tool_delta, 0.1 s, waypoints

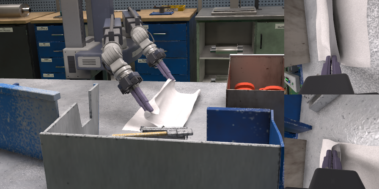R -2 479 1276, 52 69 -50, -70 68 22, 2. L 100 479 1640, 51 70 -51, -70 68 23, 2. Camera 550, -2 31 95, 100 5 0

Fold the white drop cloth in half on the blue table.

R513443486531505517498 L506424500531504517498
